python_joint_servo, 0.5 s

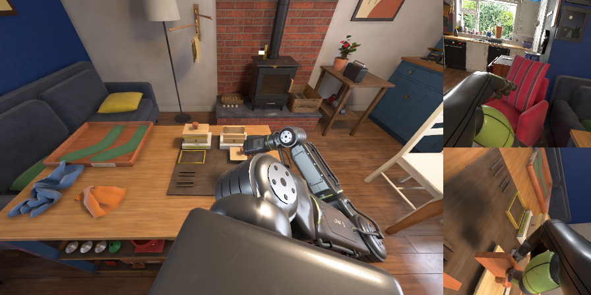R joints -52 10 83 122 83 -69 -78, 84 -578 148, 15 -50 -85, 96 27 1, 0, tips 15 35 124, 16 55 126, 6 45 63, -10 43 56, -22 42 51. L joints 17 28 -6 142 6 -80 76, 487 222 338, 71 -42 -56, -67 -64 -38, 96, tips 15 12 123, 21 -106 124, 4 -106 125, -13 -107 122, -28 -104 102. Torso joints 469. Base. Head -71 43. Camera 45 -79 643, 23 -69 -68, -95 -32 0
right.servo_j([-0.912, 0.171, 1.450, 2.134, 1.442, -1.201, -1.359])
right.gripper.move(0.000)
right.move_thumb(0.015, 0.035, 0.124)
right.move_index(0.016, 0.055, 0.126)
right.move_middle(0.006, 0.045, 0.063)
right.move_ring(-0.010, 0.043, 0.056)
right.move_little(-0.022, 0.042, 0.051)
left.servo_j([0.302, 0.488, -0.098, 2.471, 0.110, -1.388, 1.324])
left.gripper.move(0.096)
left.move_thumb(0.015, 0.012, 0.123)
left.move_index(0.021, -0.106, 0.124)
left.move_middle(0.004, -0.106, 0.125)
left.move_ring(-0.013, -0.107, 0.122)
left.move_little(-0.028, -0.104, 0.102)
torso.move(0.469)
base.move(0.000, 0.000, 0.000)
head.move(-1.245, 0.753)

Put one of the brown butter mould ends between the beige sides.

right.servo_j([-0.804, 0.519, 1.476, 1.771, 1.424, -1.244, -1.403])
right.move_thumb(0.016, 0.048, 0.120)
right.move_index(0.019, 0.042, 0.121)
left.servo_j([0.305, 0.488, -0.099, 2.471, 0.111, -1.391, 1.323])
